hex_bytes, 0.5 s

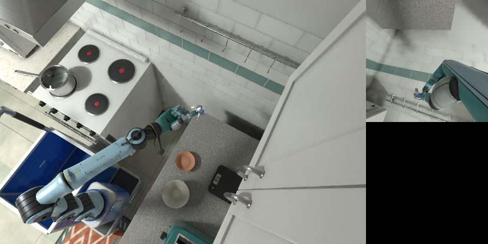R 50 856 321, 83 -47 30, 29 82 49, 0, tips 18 49 146, 20 63 148, 7 53 75, -12 51 67, -26 50 61. Camera 2174, 0 95 31, 100 0 0

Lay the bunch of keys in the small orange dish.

A6391657E6E5AD86A8FFF8128007F4800800800800800800800800800800800800
